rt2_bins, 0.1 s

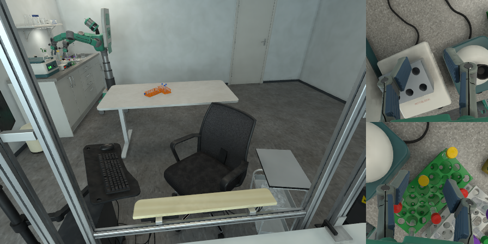R 618 132 1048, 35 19 -92, 47 -88 0, 50. L 663 338 1121, 37 -9 -92, -24 -97 0, 50. Base. Camera -865 3621 1607, -11 -87 -49, -99 14 -2

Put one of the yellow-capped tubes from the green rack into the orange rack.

0 128 129 120 128 127 128 160 128 128 128 128 128 128 145 128 128 128
